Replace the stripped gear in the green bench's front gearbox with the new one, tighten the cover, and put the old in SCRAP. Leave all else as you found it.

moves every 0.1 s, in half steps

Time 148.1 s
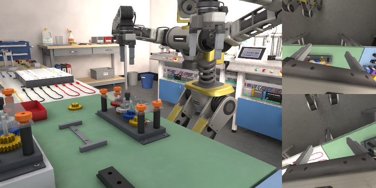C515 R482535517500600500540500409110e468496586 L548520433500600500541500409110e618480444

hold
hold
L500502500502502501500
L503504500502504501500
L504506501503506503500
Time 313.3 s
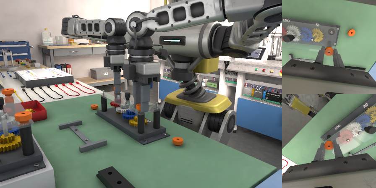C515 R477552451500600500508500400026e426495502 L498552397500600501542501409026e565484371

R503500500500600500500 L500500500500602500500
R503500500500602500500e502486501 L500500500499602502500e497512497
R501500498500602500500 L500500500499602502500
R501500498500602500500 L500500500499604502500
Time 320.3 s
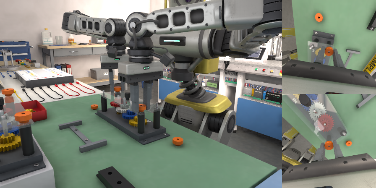C515 R477552451500600500400500491026e427491502 L498552397500600501412501452026e564490369

R500500500500606500500e504484501 L500500500499606502500
R500500500500606500500 L500500500499606502500
R500500500500608500500 L500500500499604502500e501506498
R500500500500608500500 L500500500499604502500
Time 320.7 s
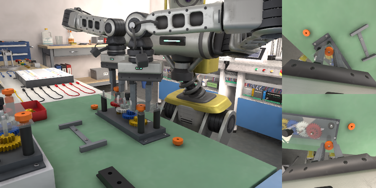C515 R477552451500600500424500565026e427488502 L498552397501600501404500528026e564492369

R500500500500606500500e507480501 L500500500499602502500
R500500500500594500500 L500500500499592502500
R500500500500580500500 L500500500499578502500
R500500500500562500500 L500500500500560500500e501504498
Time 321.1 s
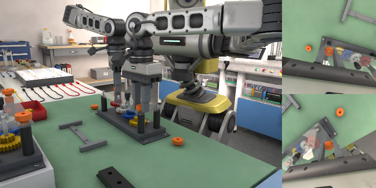C515 R477552451500600500483500599026e428484503 L498552397500600500442500582026e564495368

R500500500500544500500 L500500500500544500500
R500500500500524500500 L500500500500526500500
R500500500500510500500
hold
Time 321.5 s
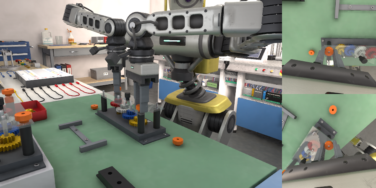C515 R477552451500600500503500600026e429484503 L498552397500600500460500592026e564495368

hold
R500500500500502500515 L500500500500502500515
R500500500500502500512 L500500500500502500512
hold
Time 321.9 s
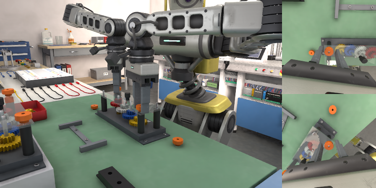C515 R477552451500600500504500600038e429484503 L498552397500600500460500592041e564495368

hold
hold
hold
R500484500500494500500 L500482500500490500500
R500468500500484500500 L500464500500474500500
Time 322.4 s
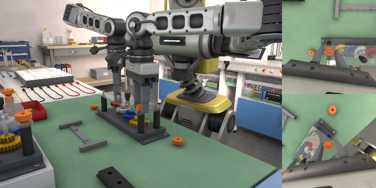C515 R477551451500600500502500600038e429483503 L498551397500600500458500591038e564494368

R500460500500460500500 L500458500500440500500e503470505
R497464500500436500500 L503466500500410500500e506472505
R485478506500424500500 L515480494500396500500e519478503
R468494513500422500500 L533496486500394500500e538488498
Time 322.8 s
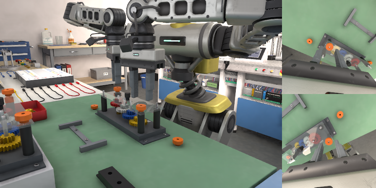C515 R475544451500600500462500592038e428483506 L499544397500600500415500552038e566489369

R444506523500422500500 L556506477502394501500e565496494
R423518532500422500500 L574518471502394501500e583506494
R419542534500422500500 L581540469500394500500e590522495
R426566529502424501500 L575564469501394498500e579532499
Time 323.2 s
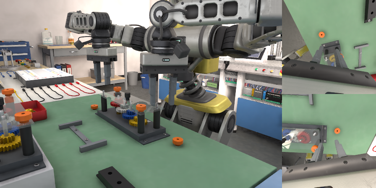C515 R461548457501600500417501556038e425492520 L514548391499600500403499476038e583491368

R446578520500422503500 L555578478501394498500e555532500
R468578513499422502500 L533578489501396498500e530530499
R485560508500432500500 L515560494500408500500e508520499
R496538502500448500500 L504540498500428500500
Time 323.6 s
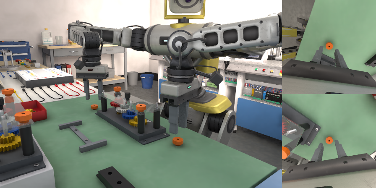C515 R453563461500600500400500510038e424501526 L522562388500600501440500420038e591497368

R500518500500472500500 L500518500500458500500
R500506500500490500500 L500506500
L500500500500498500500
hold
R500502500 L500502500
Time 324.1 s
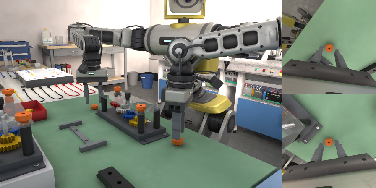C515 R453566461500600500400500491038e424502526 L522566387500600500463500407038e591498368

R500514500 L498514499
R500528500 L498526499
R501528498 L500528500
R503522500 L502522501
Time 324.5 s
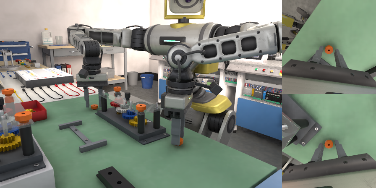C515 R453571460500600500400500492038e424504525 L522570387500600500463500407038e590499367

R502512501 L502512501
R500504500
L500500500
R500498500500500500462 L500500500500500500462
